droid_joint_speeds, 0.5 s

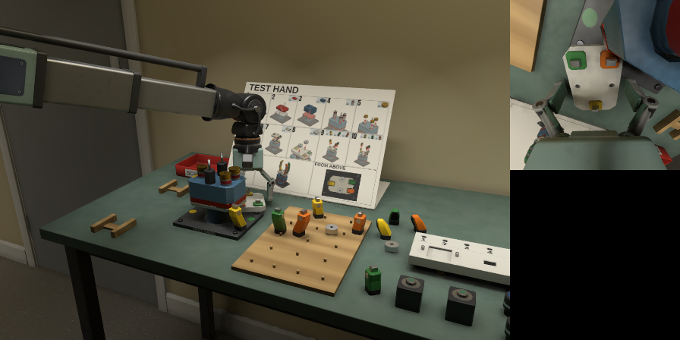R joints 29 75 146 154 -6 -80 121, 667 -365 18, -12 -5 -99, -52 85 2, 93. Torso joints 706. Base. Camera -176 -850 456, 82 45 -35, 47 -88 -2

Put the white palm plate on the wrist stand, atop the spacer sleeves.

[0.00, 0.00, -0.001, -0.001, 0.00, 0.00, 0.00, 0.44, 0.000, 0.000, 0.000, 0.000]
